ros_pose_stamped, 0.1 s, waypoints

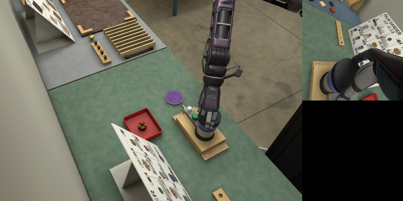R 447 -190 149, -1 -1 -100, 65 76 -1, 81, tips 12 -11 103, 20 88 105, 5 90 105, -8 34 55, -18 33 50. Base. Camera 871 156 861, -31 -55 -78, -87 49 0
pose: {position: {x: 0.4472, y: -0.1902, z: 0.1491}, orientation: {x: -0.346, y: -0.938, z: 0.007, w: 0.000}}
gripper: {position: 0.0806}
thumb: {thumb_x: 0.0125, thumb_y: -0.0110, thumb_z: 0.1030}
index: {index_x: 0.0196, index_y: 0.0880, index_z: 0.1047}
middle: {middle_x: 0.0051, middle_y: 0.0897, middle_z: 0.1050}
ring: {ring_x: -0.0082, ring_y: 0.0341, ring_z: 0.0552}
little: {little_x: -0.0177, little_y: 0.0328, little_z: 0.0501}
base: {forward: 0.0000, left: 0.0000, turn_left: 0.000}

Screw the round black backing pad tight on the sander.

pose: {position: {x: 0.4474, y: -0.1897, z: 0.1483}, orientation: {x: -0.244, y: -0.970, z: 0.003, w: -0.002}}
thumb: {thumb_x: 0.0127, thumb_y: -0.0115, thumb_z: 0.1035}
index: {index_x: 0.0196, index_y: 0.0896, index_z: 0.1046}
middle: {middle_x: 0.0051, middle_y: 0.0898, middle_z: 0.1049}
ring: {ring_x: -0.0083, ring_y: 0.0338, ring_z: 0.0544}
little: {little_x: -0.0172, little_y: 0.0329, little_z: 0.0485}
base: {forward: 0.0001, left: -0.0001, turn_left: 0.000}
